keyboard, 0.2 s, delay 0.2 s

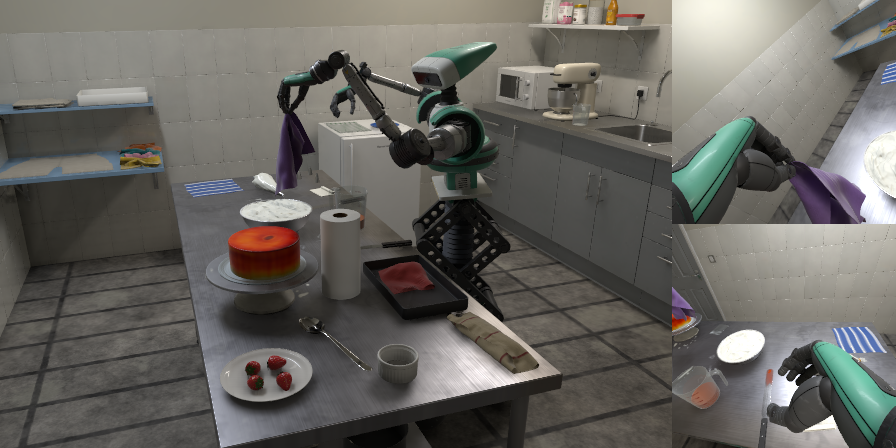R 32 391 2462, 10 75 -66, -99 -1 -16, 40, tips 15 19 124, 21 75 125, 4 75 125, -12 74 122, -27 76 110. L -148 273 1793, -34 94 9, 90 35 -26, 0, tips 15 -39 125, 21 -52 126, 4 -46 125, -13 -47 121, -28 -49 109. Base. Camera 1594, 0 34 94, 100 1 0

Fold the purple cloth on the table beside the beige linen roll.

R> r16 L> a1 r16
